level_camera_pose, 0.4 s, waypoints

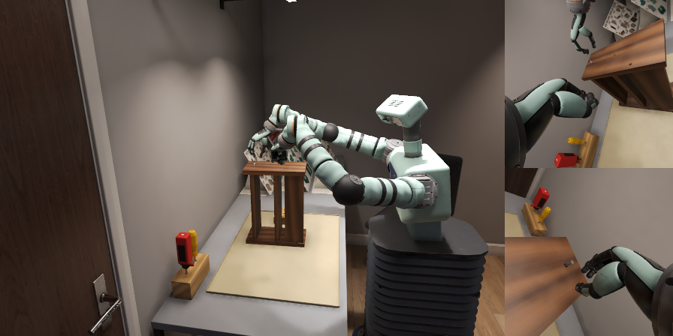R 7 429 1541, -9 99 6, -97 -7 -23, 20, tips 13 23 104, 20 56 106, 5 56 105. L 82 415 1290, -3 100 4, 62 6 -79, 0, tips 29 -54 86, 17 -35 53, 5 -33 53. Base. Camera 821, -1 31 95, 100 4 0
R502607635491599506403493477020t500500500i500500500m500500500 L520604572497600504562506421000t500500500i500500500m500500500 B500500500

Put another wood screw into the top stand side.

R510621653490599512403493479020 L521604573496600504562505421000i501500501
